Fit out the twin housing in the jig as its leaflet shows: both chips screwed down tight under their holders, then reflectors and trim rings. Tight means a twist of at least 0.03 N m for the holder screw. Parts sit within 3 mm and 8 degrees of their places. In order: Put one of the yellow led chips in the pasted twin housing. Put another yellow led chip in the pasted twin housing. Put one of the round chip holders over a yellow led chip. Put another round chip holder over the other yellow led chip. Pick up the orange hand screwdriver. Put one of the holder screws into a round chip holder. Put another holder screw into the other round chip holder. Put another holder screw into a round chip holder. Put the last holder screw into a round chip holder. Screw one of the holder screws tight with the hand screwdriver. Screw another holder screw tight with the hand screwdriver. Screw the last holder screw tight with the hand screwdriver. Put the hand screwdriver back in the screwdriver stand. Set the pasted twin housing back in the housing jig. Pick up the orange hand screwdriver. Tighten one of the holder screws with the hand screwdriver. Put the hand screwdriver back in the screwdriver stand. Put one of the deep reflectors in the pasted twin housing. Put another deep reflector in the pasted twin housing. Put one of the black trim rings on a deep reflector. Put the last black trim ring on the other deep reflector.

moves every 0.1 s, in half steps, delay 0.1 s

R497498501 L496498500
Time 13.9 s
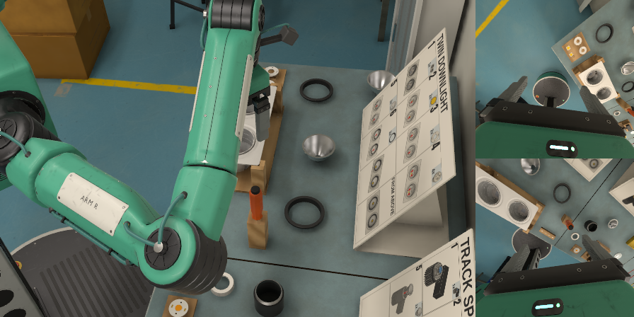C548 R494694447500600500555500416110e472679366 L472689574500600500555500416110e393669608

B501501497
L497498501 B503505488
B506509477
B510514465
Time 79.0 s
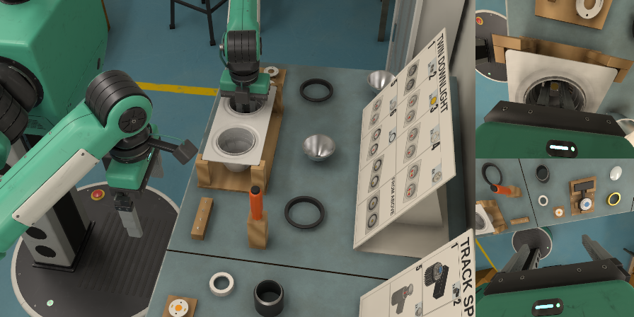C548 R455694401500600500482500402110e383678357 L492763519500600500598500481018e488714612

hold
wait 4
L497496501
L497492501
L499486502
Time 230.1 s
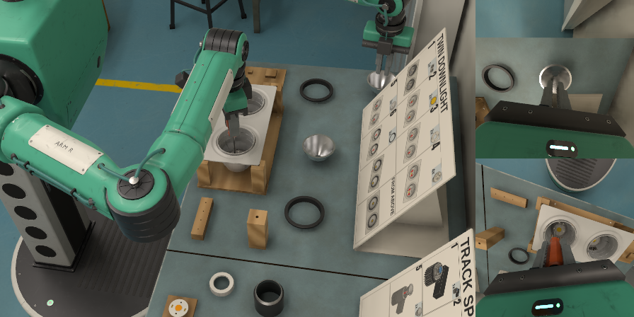C548 R485737484499600500476500597025e454687397 L577753545500600500594500465009e496698591

R498506499500556500500
R498508499500556500500
R498506499500556500500
R498506499500556500500
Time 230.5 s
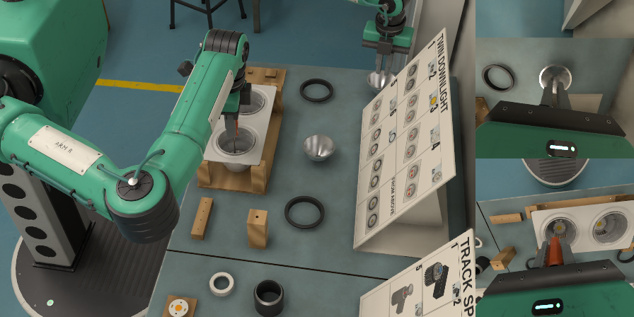C548 R485737484499600501516500599025e454687396 L577753545500600500594500465009e496698591

R498506499500556500500
R498508499500556500500
R498506499500554500500
R496506499500554500500
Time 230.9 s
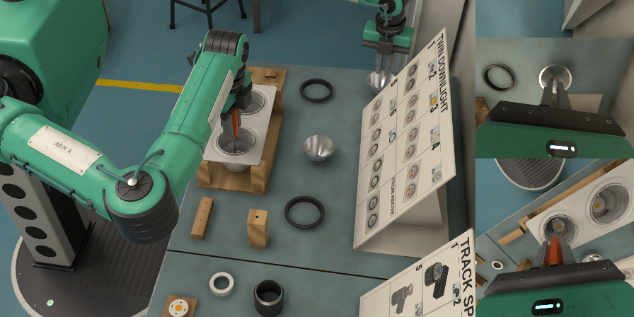C548 R485737484500600501554499584025e453687396 L577753545500600500594500465009e496698591

R498506499499556502500
R498508499499556502500
R498502499499542502500
R496496499500516500500
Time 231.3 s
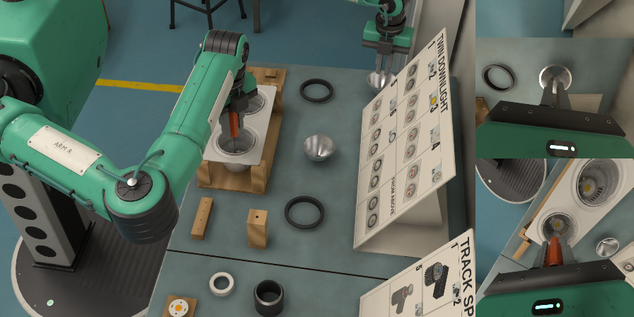C548 R485737484500600501582500557025e453687396 L577753545500600500594500465009e496698591

R496496499500498500500
R498496499500492500500
R498496499500494500500
R497494501500496500500
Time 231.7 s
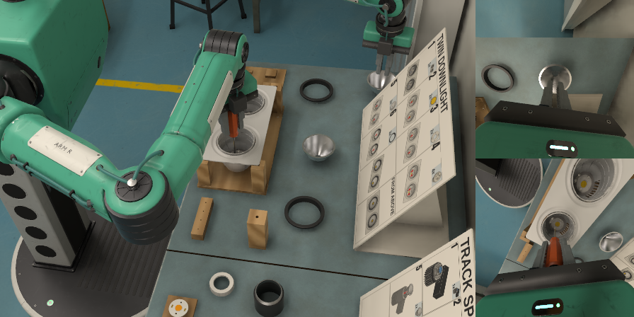C548 R485736483500600502585500553025e453687396 L577753545500600500594500465009e496698591

R497494501
R498494499
R498494499
hold
